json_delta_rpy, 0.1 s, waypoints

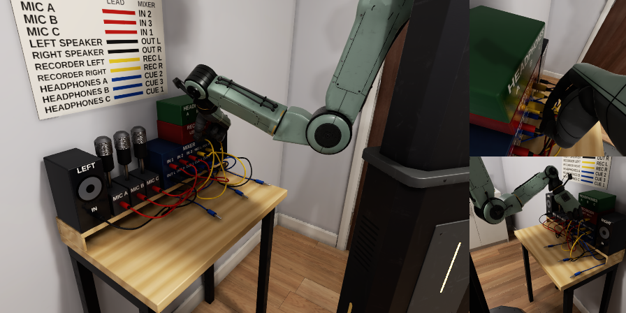R 465 312 194, 27 30 -92, 55 -83 -11, 0, tips 22 46 128, 25 66 131, 8 54 76, -14 51 67. Base. Camera -464 469 539, 88 -25 -39, -27 -96 2

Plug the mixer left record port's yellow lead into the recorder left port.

{"arm": {"position": {"x": 11.9, "y": 10.6, "z": 1.1}, "rotation": {"roll": 0.4, "pitch": -1.5, "yaw": 0.0}, "thumb": {"thumb_x": 2.0, "thumb_y": 9.0, "thumb_z": -5.0}, "index": {"index_x": 2.0, "index_y": -9.0, "index_z": -5.0}, "middle": {"middle_x": 0.0, "middle_y": 0.0, "middle_z": -0.1}, "ring": {"ring_x": 0.0, "ring_y": -0.8, "ring_z": 1.4}}}
